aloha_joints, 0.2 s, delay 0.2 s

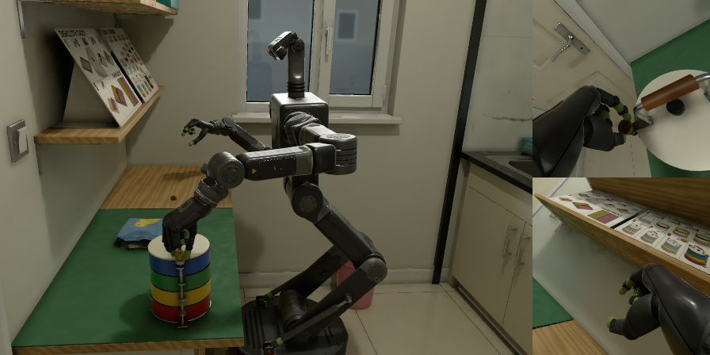R joints -5 29 34 121 100 -55 -48, 421 -318 240, 67 47 -57, 47 33 82, 26, tips 15 18 124, 15 75 125, 7 43 74, -10 40 66, -22 39 59. L joints 72 99 -71 82 95 -51 -2, 385 671 204, 0 0 -100, -96 -26 0, 2, tips 3 -35 125, 27 -60 125, 7 -44 70, -10 -41 62, -22 -40 56. Torso joints 271. Base. Camera 305 1635 700, -11 -94 -31, -99 11 3
[1.248, 1.733, -1.237, 1.426, 1.662, -0.890, -0.041, 0.03, 0.003, -0.035, 0.125, 0.027, -0.060, 0.125, 0.007, -0.044, 0.070, -0.010, -0.041, 0.062, -0.022, -0.040, 0.056, -0.091, 0.500, 0.598, 2.106, 1.741, -0.961, -0.838, 0.27, 0.015, 0.018, 0.124, 0.015, 0.075, 0.125, 0.007, 0.043, 0.074, -0.010, 0.040, 0.066, -0.022, 0.039, 0.059, 0.271, 0.000, 0.000, 0.000]

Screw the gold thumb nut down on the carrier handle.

[1.248, 1.733, -1.237, 1.426, 1.662, -0.890, -0.043, 0.07, -0.001, -0.031, 0.125, 0.031, -0.064, 0.125, 0.007, -0.044, 0.070, -0.010, -0.041, 0.062, -0.021, -0.041, 0.056, -0.091, 0.500, 0.597, 2.106, 1.741, -0.961, -0.838, 0.27, 0.015, 0.019, 0.124, 0.015, 0.075, 0.125, 0.007, 0.043, 0.074, -0.010, 0.040, 0.066, -0.021, 0.039, 0.059, 0.271, 0.000, 0.000, 0.000]
